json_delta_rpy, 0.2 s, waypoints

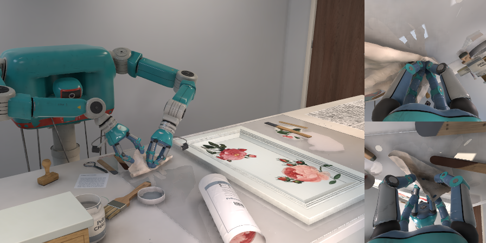R 503 90 52, 34 51 -79, -65 73 19, 50, tips 0 -32 123, 31 0 123, 0 32 124, -31 0 123. L 538 139 18, 20 -59 -78, 93 36 -4, 0, tips 0 7 124, 6 0 124, 0 -7 125, -6 0 127. Camera 1605 -476 566, -78 54 -30, 57 82 1

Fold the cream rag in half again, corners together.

{"right": {"position": {"x": -0.8, "y": -1.2, "z": 1.6}, "grip": 0.39, "thumb": {"thumb_x": 0.0, "thumb_y": -0.1, "thumb_z": 0.0}, "index": {"index_x": 0.7, "index_y": 0.0, "index_z": -0.1}, "ring": {"ring_x": 0.0, "ring_y": 0.0, "ring_z": -0.1}}, "left": {"position": {"x": -0.1, "y": 0.2, "z": -2.7}, "rotation": {"roll": 0.1, "pitch": 0.1, "yaw": 0.0}, "thumb": {"thumb_x": 0.0, "thumb_y": -8.4, "thumb_z": -4.6}, "index": {"index_x": -10.9, "index_y": 0.0, "index_z": -6.8}, "middle": {"middle_x": 0.0, "middle_y": 11.8, "middle_z": -7.2}, "ring": {"ring_x": 14.3, "ring_y": 0.0, "ring_z": -7.1}}}
